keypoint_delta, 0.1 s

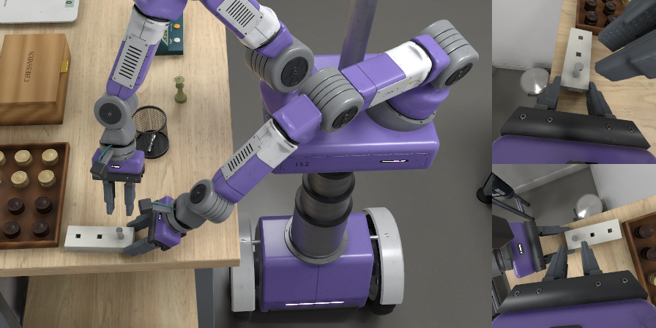R -223 1151 731, -3 90 -43, -100 0 7, 28. L -201 1229 704, -74 67 1, 1 0 100, 49. Camera 1251, 2 81 59, 100 -3 0

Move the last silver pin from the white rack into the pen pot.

R498507490500501501500501500 L500500500500499491500499510
